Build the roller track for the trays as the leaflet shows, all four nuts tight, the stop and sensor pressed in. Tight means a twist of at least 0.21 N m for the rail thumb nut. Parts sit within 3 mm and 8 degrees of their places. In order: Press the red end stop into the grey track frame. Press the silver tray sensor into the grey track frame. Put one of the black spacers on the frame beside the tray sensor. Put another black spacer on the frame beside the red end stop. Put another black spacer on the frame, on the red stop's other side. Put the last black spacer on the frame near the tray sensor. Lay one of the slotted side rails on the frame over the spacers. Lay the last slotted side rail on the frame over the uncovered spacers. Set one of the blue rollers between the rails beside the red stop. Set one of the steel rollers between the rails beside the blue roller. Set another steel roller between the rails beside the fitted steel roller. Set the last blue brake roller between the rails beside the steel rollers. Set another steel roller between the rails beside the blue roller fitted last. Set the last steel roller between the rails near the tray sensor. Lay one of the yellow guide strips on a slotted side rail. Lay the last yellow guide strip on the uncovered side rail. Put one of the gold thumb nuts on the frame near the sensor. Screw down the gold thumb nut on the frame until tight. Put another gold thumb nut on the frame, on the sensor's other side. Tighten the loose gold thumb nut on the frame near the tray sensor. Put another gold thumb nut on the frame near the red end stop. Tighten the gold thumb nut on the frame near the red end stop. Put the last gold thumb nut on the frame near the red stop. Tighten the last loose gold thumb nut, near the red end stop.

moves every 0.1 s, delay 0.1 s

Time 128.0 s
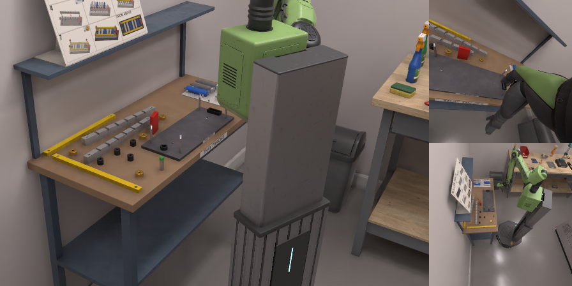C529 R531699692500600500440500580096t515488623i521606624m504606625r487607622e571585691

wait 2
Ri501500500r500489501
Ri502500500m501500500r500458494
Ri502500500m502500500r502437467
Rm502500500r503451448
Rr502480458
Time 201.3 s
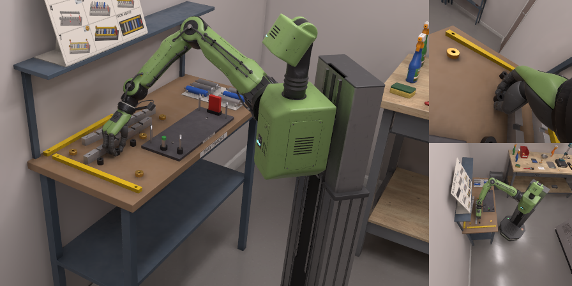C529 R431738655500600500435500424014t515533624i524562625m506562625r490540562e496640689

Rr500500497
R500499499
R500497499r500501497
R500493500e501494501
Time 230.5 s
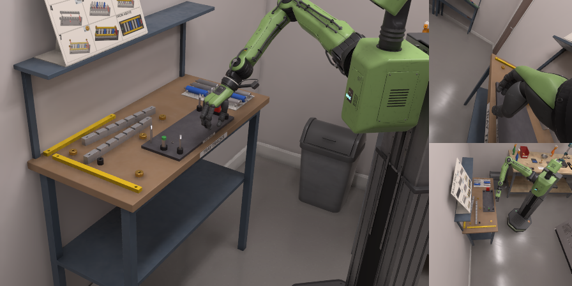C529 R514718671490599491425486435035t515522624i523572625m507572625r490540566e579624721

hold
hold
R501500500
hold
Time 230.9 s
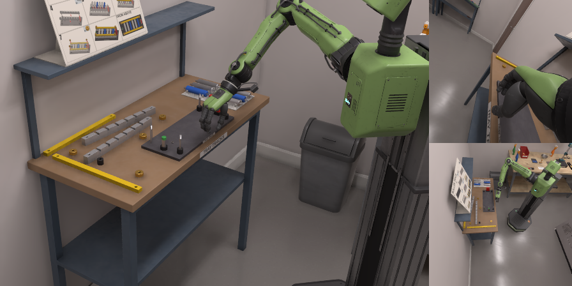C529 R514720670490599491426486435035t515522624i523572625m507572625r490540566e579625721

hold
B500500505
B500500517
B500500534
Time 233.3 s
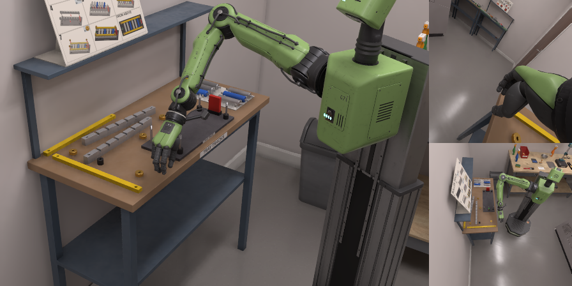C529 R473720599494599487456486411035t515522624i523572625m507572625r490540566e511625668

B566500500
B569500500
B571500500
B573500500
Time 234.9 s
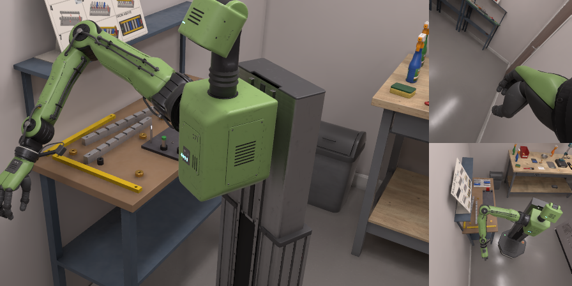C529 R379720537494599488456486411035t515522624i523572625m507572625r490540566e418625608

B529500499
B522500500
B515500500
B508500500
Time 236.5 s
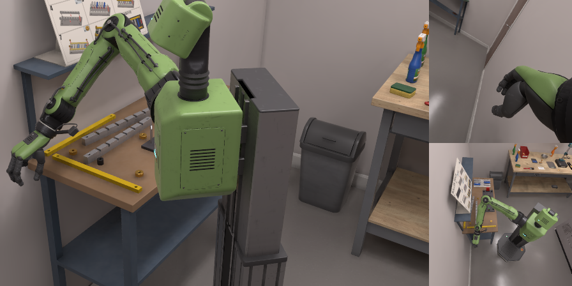C529 R383720586490599491424486436035t515522624i523572625m507572625r490540566e452625637

B500500432
B500500440
B500500449
B500500460
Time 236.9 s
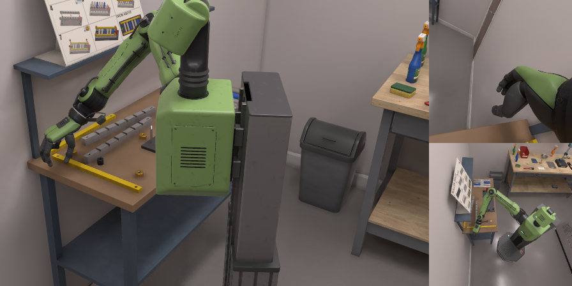C529 R398720609488599493413486452035t515522624i523572625m507572625r490540566e474625646

B500500472
R499499499 B500500485
R499499498
hold
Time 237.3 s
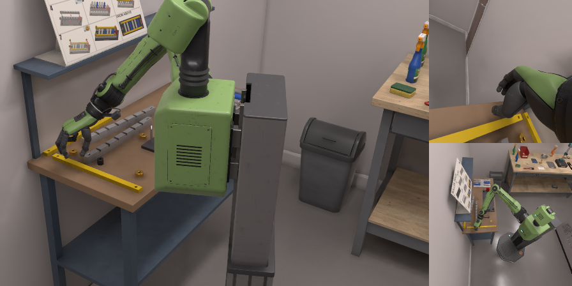C529 R404720617487599494410486459035t515522624i523572625m507572625r490540566e481625648

hold
hold
hold
R504508512501495498500
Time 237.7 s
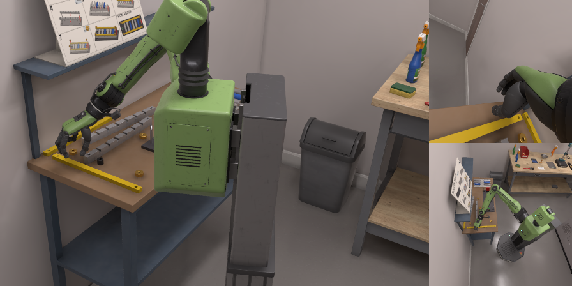C529 R404720617488599494410486459035t515522624i523572625m507572625r490540566e481625648

R509516525501490496500
R514519536501486495500
R517516541501483495500
R519510539499483495500
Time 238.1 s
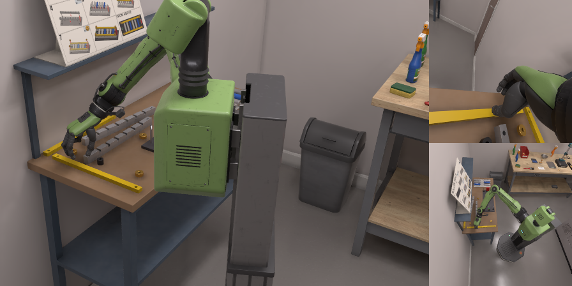C529 R409726628494600494417491444035t515522624i523572625m507572625r490540566e480628648

R519504531498486496500
R516503522499490496500
R512504515500494497500
R507506508501498498500
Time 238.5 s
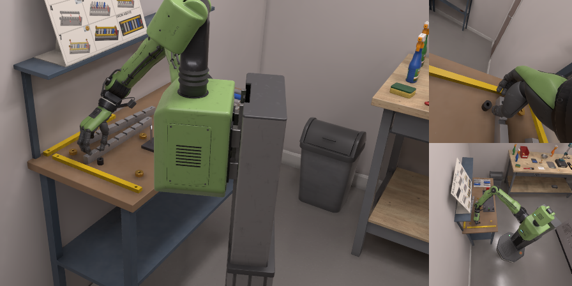C529 R418728640501600491429494430035t515522624i523572625m507572625r490540566e479630648

R503507503502500499500
R501504501502501500500
hold
hold
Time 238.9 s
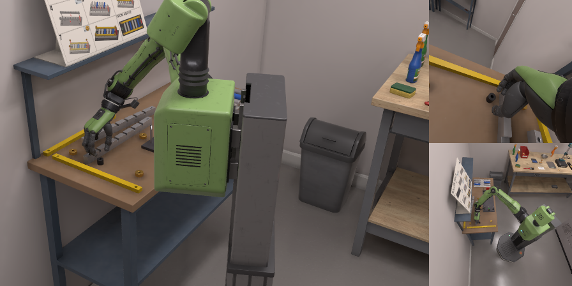C529 R419730642502600493429496430035t515522624i523572625m507572625r490540566e479630648

hold
hold
R500503493500502500500
R501507487500504500500
R502510488502505500500
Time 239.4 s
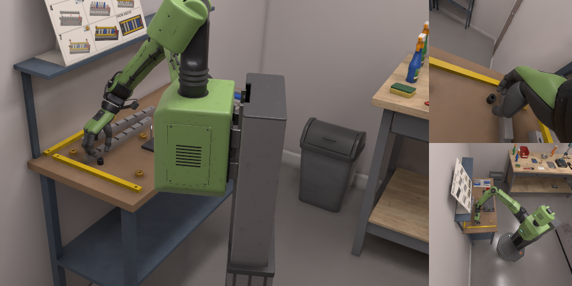C529 R419732639501600493427496432035t515522624i523572625m507572625r490540566e479631648

R502511493503506500500
R501511497504506501500
R500510498504505501500
R500507499504504501500
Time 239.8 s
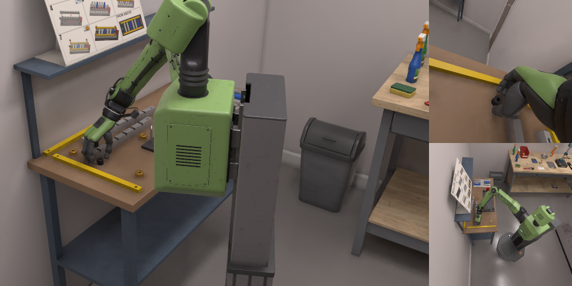C529 R420737637501600498421499438035t515522624i523572625m507572625r490540566e480632649

R500504499503503501500
R501502499
hold
R500500500
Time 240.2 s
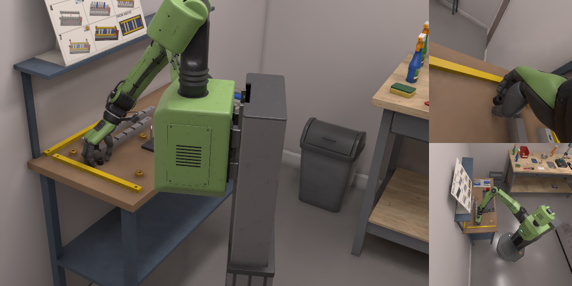C529 R420738637500600501420500440035t515522624i523572625m507572625r490540566e481632649

Rt500505500i500496500m500496500
Ri500495500m500495500
Rt500505500i500495500m500495500
Rt500504500i500495500m500495500
Rt499504500i500495500m500495500
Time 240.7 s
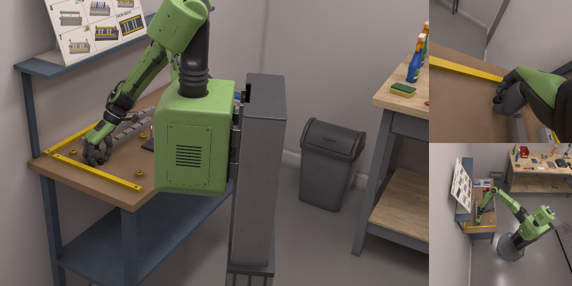C529 R420738637500600501420500440024t516527624i523567625m507567625r490540566e481632649

Rt499504500i500495500m500495500
Rt500504500i500495500m500495500
Rt500500499i500495500m500497500
Rt500501500i500498500m499499500
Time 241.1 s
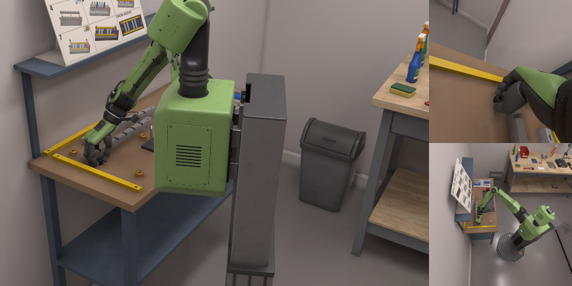C529 R420738637500600501420500440016t515530625i523561626m507562626r490540566e481632649

Rt500507499i500498499m499498499
Rt501512497i500497498m500496498r500500497
Rt501508498i500498499m500497499
Ri499497499m500496498r500500497
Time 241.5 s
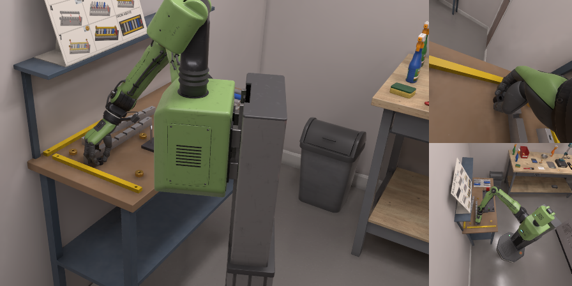C529 R420738637500600501420500440014t515532624i524561625m506561626r490540564e481632649

Rt501507498r500500497
Ri499496499
Rr500500497
Rr500501497
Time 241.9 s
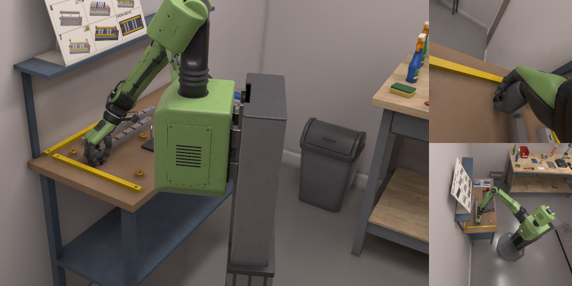C529 R420738637500600501420500440014t515531624i524561625m506561625r490540560e481632649

Rt500508498
R500496500r500501498e500496500
R500491500r500501499e500491500
R500484500t501509498r500501499e500484500
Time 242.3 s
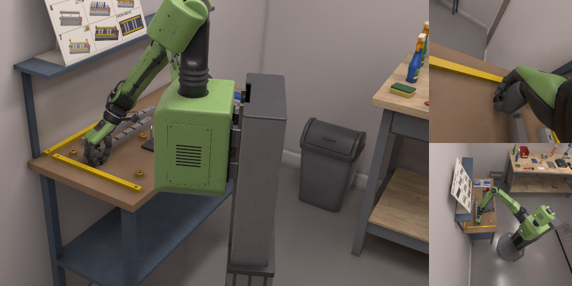C529 R420737637500600501420500440014t515531624i524560625m506561625r490541557e481631649

R500478499i499496499r500501499e500480500
R500472499m500495498e500477500
R501472499i499495498e500477500
R501473500r500501499e499477500
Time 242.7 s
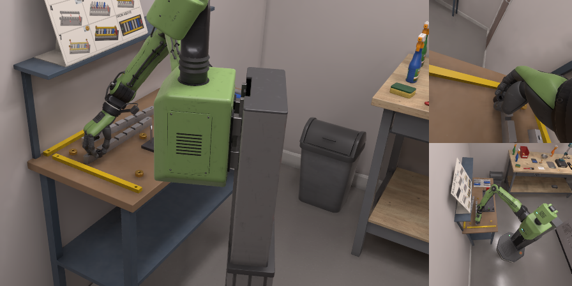C529 R419727637500600500420500440014t515532624i524561626m506561625r490543556e481621649

R502474500e500477500
R502475500e500478500
R502474500e500478500
R502476499e500478500
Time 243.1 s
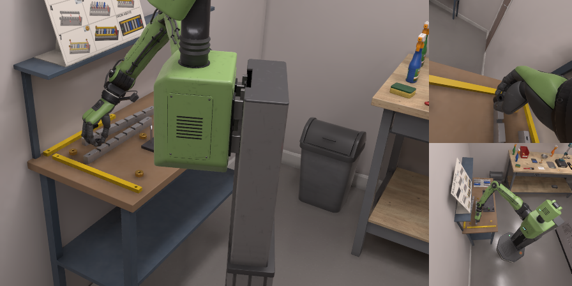C529 R419717637500600499420499440014t515531625i523560625m506561625r490544555e481611649

R502474499e500477500
R502475500e500478500
R502475500e500478500
R502476500e500478500
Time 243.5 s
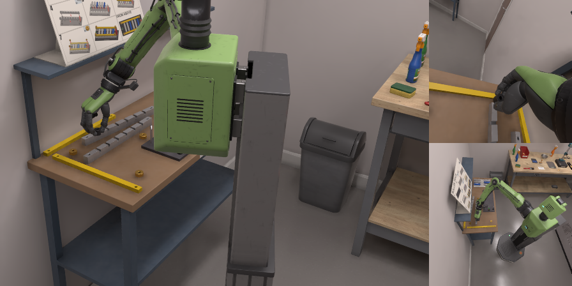C529 R419707637500600500420499440014t515531625i523560625m506561625r490544555e481601649

R502479499e500478500
R502484499e500482500
R501492499
R500498500
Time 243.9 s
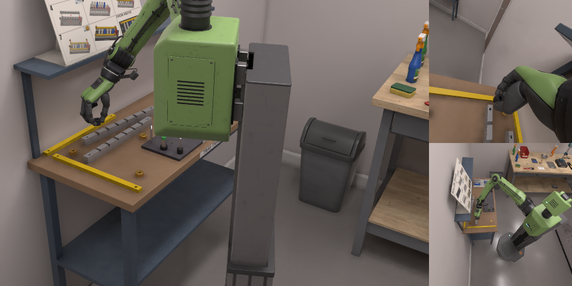C529 R420699637500600501420500440014t515531625i523560625m506561625r490544555e481594649

hold
hold
hold
R507504509500502499500
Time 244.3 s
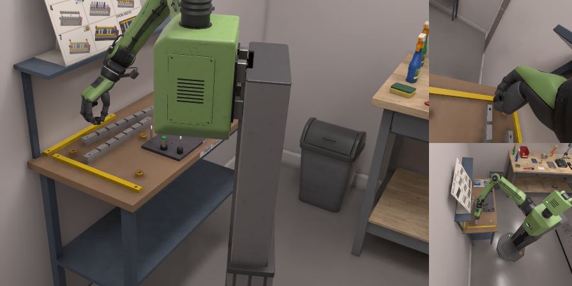C529 R420699637500600500420500440014t515531625i523560625m506561625r490544555e481594649

R514510520499503499500
R521514530498504499500
R525514536498505499500
R528513538498506499500
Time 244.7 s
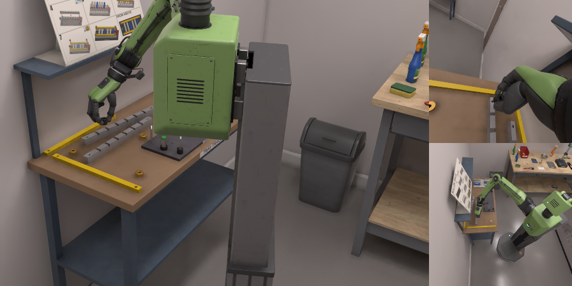C529 R427704646501600498417500444014t515531625i523560625m506561625r490544555e488600650

R530511537499506499500
R532509536499505499500
R533507535498505500500t501510497
R534506535498506501500
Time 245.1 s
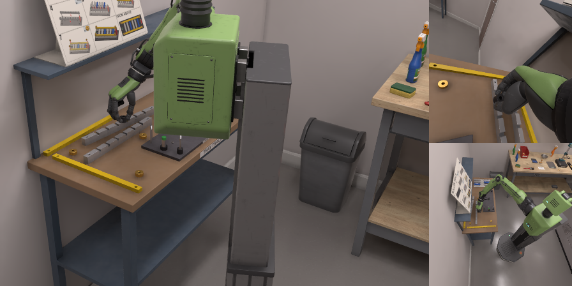C529 R441708662501600496413499451014t515531625i523560625m506561625r490544555e497606651

R534504533499506501500
R531502526499505501500
R526503519500504501500
R518505513501503501500
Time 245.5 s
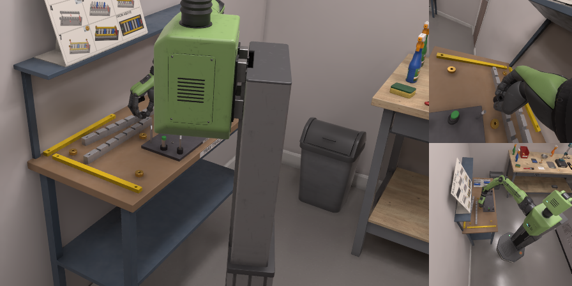C529 R455710674499600493409496458014t515532624i524560625m506561625r490544555e506611650

R511507508502503500500
R504507503502503500500
R501506501502503500500
R500502500
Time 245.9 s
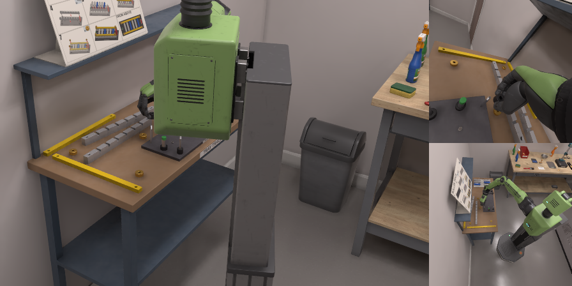C529 R460713676498600496407496463014t515532624i524560625m506561625r490544555e509614649

hold
hold
hold
hold
R500502492500499500500
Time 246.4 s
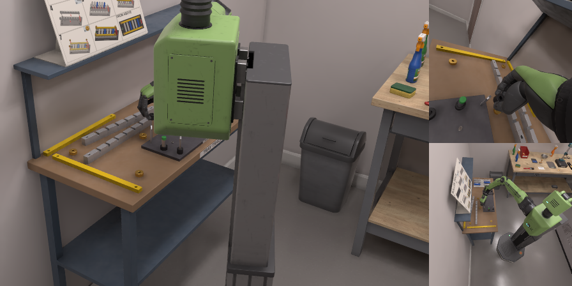C529 R460713677498600496407497463014t515532624i524560625m506561625r490544555e509614649

R499505486499498499500
R500506487500499499500
R500507492501501500500
R500507496502502500500
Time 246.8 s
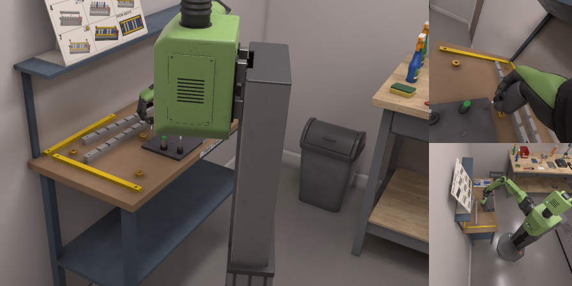C529 R459716672499600496407497462014t515532624i524560625m506561625r490544555e509614649

R500507499502502501500
R500505499501502501500
R500503499501502500500
hold
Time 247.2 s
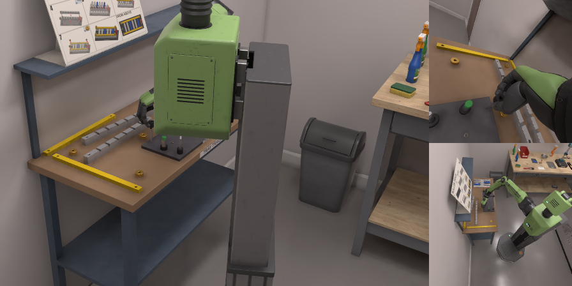C529 R459718672498600499406498465014t515532624i524560625m506561625r490544555e511615649

R500500500
hold
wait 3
R500504499e501505500
R500512499e501513500
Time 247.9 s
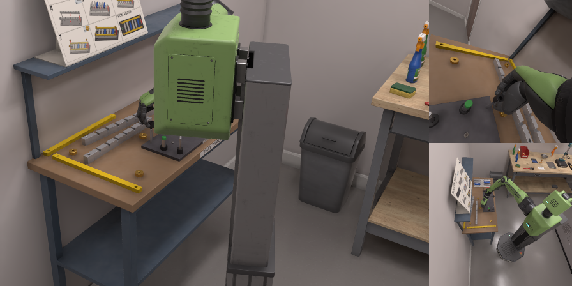C529 R459718672498600499406498465014t515532624i524560625m506561625r490544555e511615649

R500521500e501520500
R500526501e502524500
R499528500e503525499
R499526500e502524500
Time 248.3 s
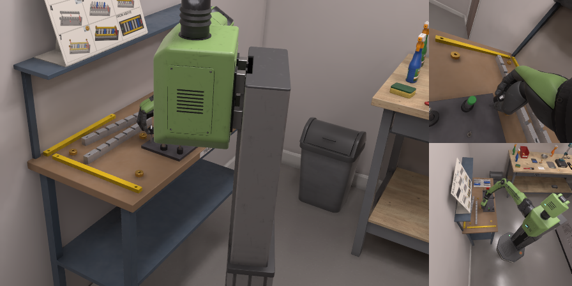C529 R459728672498600500406498466014t514532624i524560625m507561625r490544555e511625649

R500521501e499522500
R500512501e498515500
hold
hold
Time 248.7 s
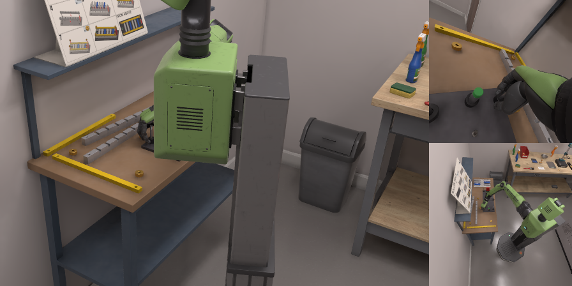C529 R459735672498600499406498465014t515532624i524560625m507561625r490544555e511631649

R500499499
hold
hold
Rt500505499i500498500m500497499
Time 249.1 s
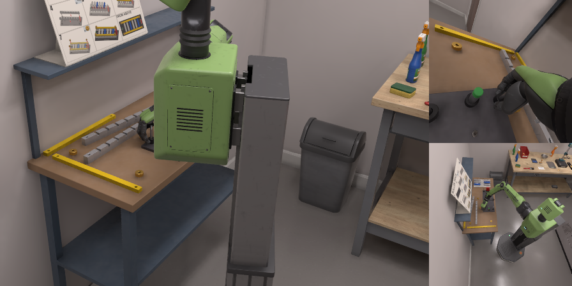C529 R459735672498600499406498466014t515532624i524560625m507561625r490544555e511631649

Rt500499500i500499500m500499500
Rt500498500i500501500m500502500
Rt500498500i500503500m500503500
Rt500497500i500504500m500504500
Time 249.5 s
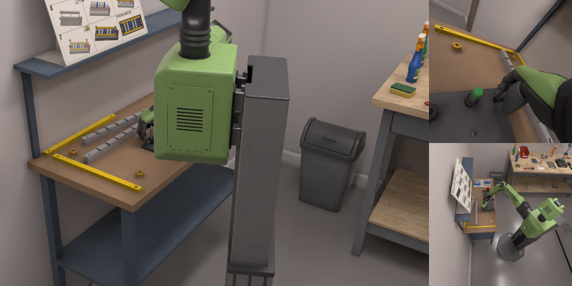C529 R459735672498600499406498465018t514529624i524562625m507563625r490544555e511631649

Rt500494500i500507500m500507500r500499502
Ri500506500r500499505
Ri500505500r500499506
Rr500499505
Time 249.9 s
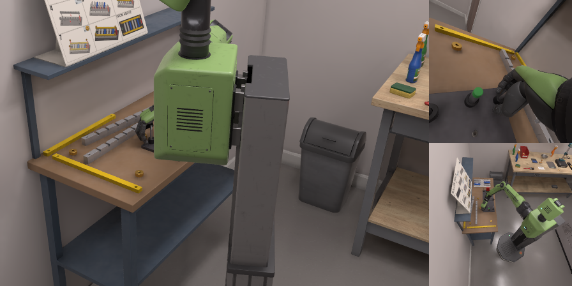C529 R459735672498600499406498465030t514524624i524569625m507570625r490542560e511631649

Rr500499505
Rr500498504
hold
Rt501500500
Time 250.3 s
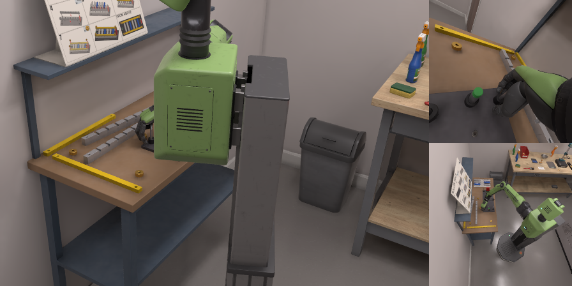C529 R459735672498600499406498465032t515523624i524570625m507570626r490540566e511631649

Rr500500501
hold
R500498500
R500492500e501493500
R500484499e500485500
R500476499e499479500
